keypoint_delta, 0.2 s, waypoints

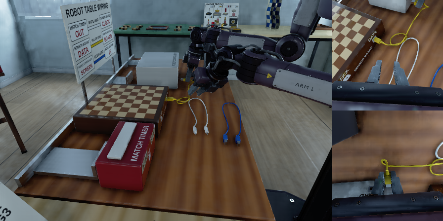R 103 386 979, -21 98 1, -6 0 -100, 14. L 104 333 711, -39 76 51, 91 23 35, 27. Base. Camera 1216, 0 50 87, 100 1 0

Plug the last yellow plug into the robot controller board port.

R496504533500499489502500516 L491497511526514488521529472 B501500500
